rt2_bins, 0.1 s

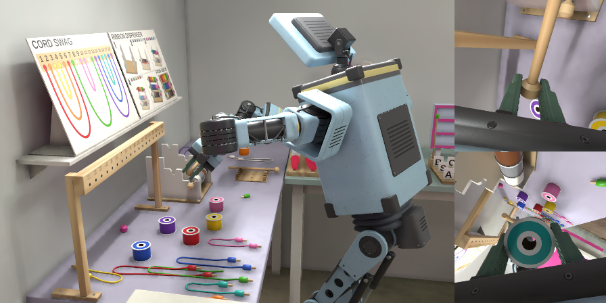R 519 103 200, -24 85 -47, -59 -51 -62, 57. L 445 398 166, 61 29 -74, -65 -35 -67, 24. Base. Camera -644 1406 685, 64 -71 -29, -75 -66 -2

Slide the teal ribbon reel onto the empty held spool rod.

0 126 135 130 132 134 125 147 128 128 128 128 128 128 255 128 128 128
